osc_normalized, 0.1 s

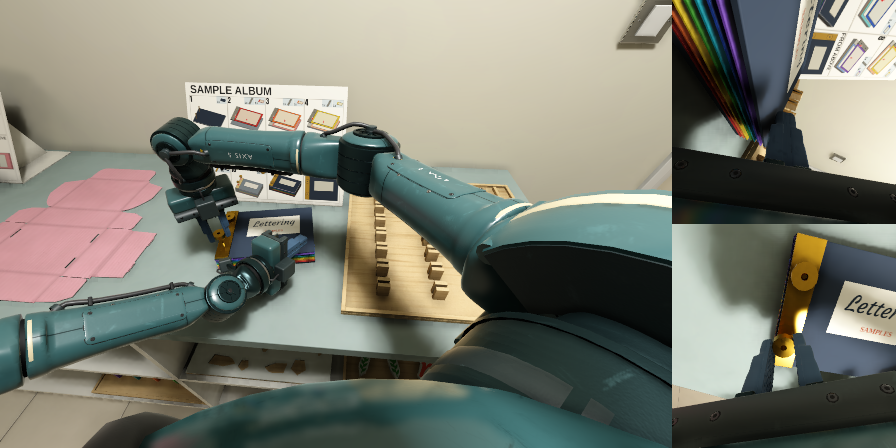R 568 -81 72, 0 0 -100, -9 -100 0, 22. L 462 -218 51, 38 -88 -27, 16 -23 96, 0. Base. Head -36 44. Camera 96 -48 487, 58 -42 -69, -59 -81 0

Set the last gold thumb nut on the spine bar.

[-0.007, 0.006, -0.004, 0.000, 0.000, 0.000, 0.78, 0.000, 0.000, 0.000, 0.000, 0.000, 0.000, 1.00, 0.000, 0.000, 0.000, 0.000, 0.000]
